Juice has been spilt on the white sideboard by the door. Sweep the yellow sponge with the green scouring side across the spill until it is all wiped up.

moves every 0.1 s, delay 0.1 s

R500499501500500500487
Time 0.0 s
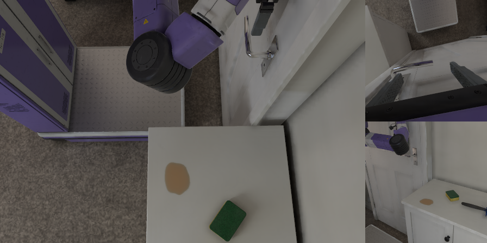C572 R545671374500600500499500600110e489641323

R496498494500499498500e485495500
R491497483500498496500e462489500
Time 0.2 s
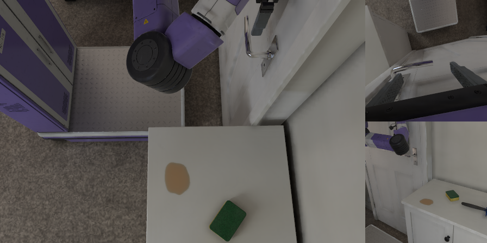C572 R545671374500600500498500600110e489641323

R486498470499494494500e444488502
R483500460497489494500e435488508
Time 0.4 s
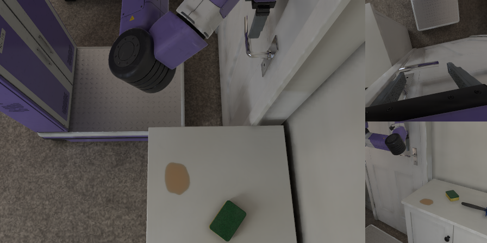C572 R542671369504600500496500600097e481639323

R483504454495486496500e436484513
R485508452494485498500e446480516
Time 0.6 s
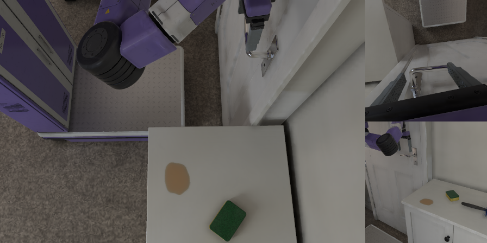C572 R538671359508600498486503599097e466637325

R487510452494484500500e456479516
R488512451493484502500e467479514
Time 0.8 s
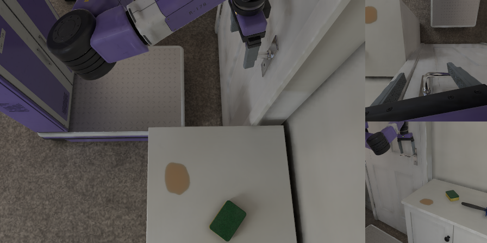C572 R535673348509599495475507596097e453633328

R490515451492484503500e480492509
R492517451493485504500e491504504
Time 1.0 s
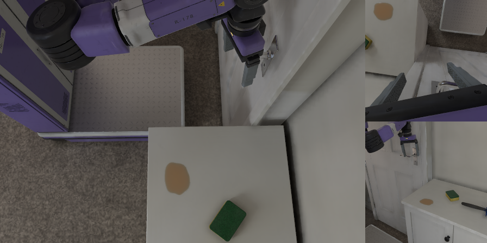C572 R533677337508599491463512592097e446628332

R494518452493486505500e496508501
R495518452492487506500
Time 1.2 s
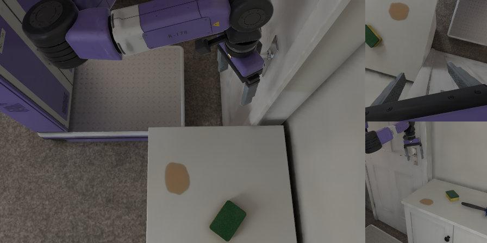C572 R531681326506599487452514587097e443629333

R496518452492488506500
R497519452492488507500
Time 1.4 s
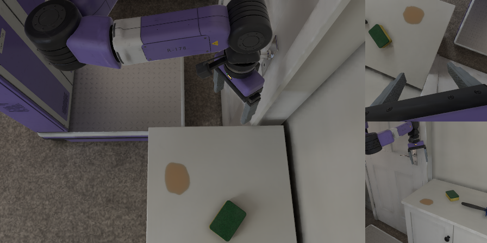C572 R530685315503598482443516581097e444631332

R498520452492488508500e511502495
R499520452492489509500e514499494
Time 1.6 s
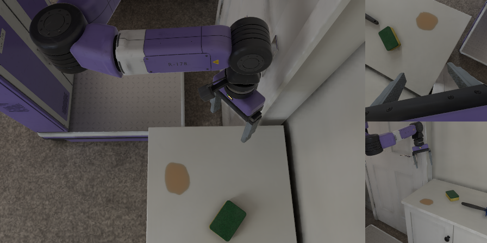C572 R529690304499597477435517574097e445633332

R500520452491490509500e517502493
R501520453491490510500e521502492
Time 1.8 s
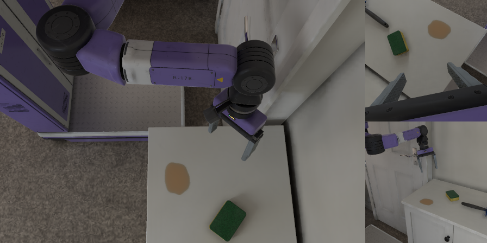C572 R528695293494596472428516567097e448632330

R502521454490491511500
R505522454489492512500
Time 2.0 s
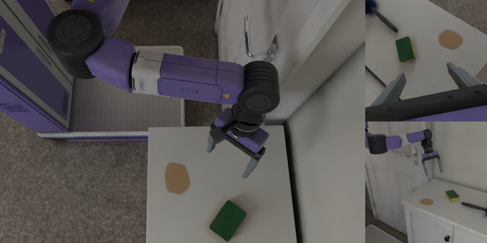C572 R528700282489593465422514561097e452633329

R506522458489493513500e530513491
R508522462489493513500
